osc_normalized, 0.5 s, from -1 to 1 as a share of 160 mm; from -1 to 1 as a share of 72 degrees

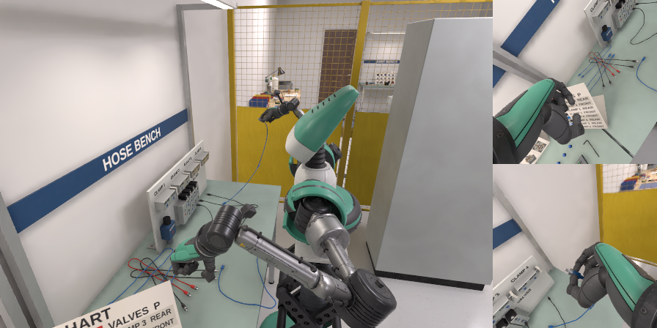R 311 -588 473, 73 23 -65, 31 -95 0, 0, tips 18 35 106, 19 56 108, 7 45 63, -10 43 56, -22 42 51. L 290 482 380, 0 0 -100, -91 42 0, 10, tips 17 -29 107, 18 -65 108, 6 -44 74, -10 -40 66, -21 -39 60. Base. Camera 77 950 886, 18 -90 -40, -98 -20 -1

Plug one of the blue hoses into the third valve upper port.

[-0.208, -0.163, 0.381, 0.000, -0.001, 0.021, 0.99, 0.000, 0.000, 0.000, 0.001, 0.006, 0.005, 0.000, 0.000, 0.000, 0.000, 0.000, 0.000, 0.000, 0.000, 0.000, 0.000, 0.000, 0.000, 0.000, 0.000, 0.000, 0.80, 0.000, 0.000, 0.000, 0.000, 0.000, 0.000, 0.000, 0.000, 0.000, 0.000, 0.000, 0.000, 0.000, 0.000, 0.000, 0.000, 0.000, 0.000]
